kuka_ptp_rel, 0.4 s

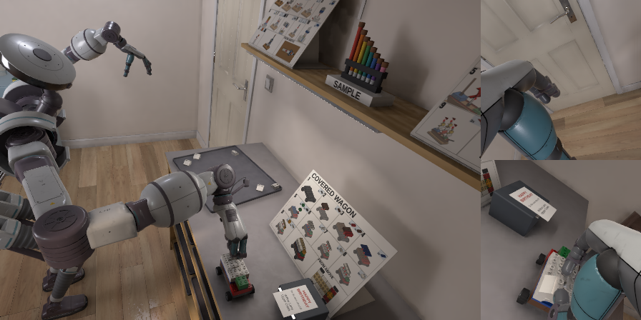R joints 135 84 -96 97 52 -105 105, 632 -743 103, 1 -6 -100, -12 -99 6, 12, tips 24 35 133, 26 81 136, 9 54 93. L joints 134 85 -62 118 82 -94 40, 600 481 329, 0 0 -100, -98 -18 0, 119, tips 21 14 152, 30 -130 154, 6 -130 154. Torso joints 282. Camera 269 -1279 866, 46 71 -53, 87 -47 11

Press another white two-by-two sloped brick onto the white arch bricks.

R: PTP_REL {A1 0.76, A2 -1.56, A3 2.35, A4 1.10, A5 0.66, A6 -1.89, A7 -2.62}
R: GRIP(11.8)
L: PTP_REL {A1 -0.03, A2 -0.03, A3 -0.02, A4 -0.05, A5 -0.03, A6 0.02, A7 -0.01}
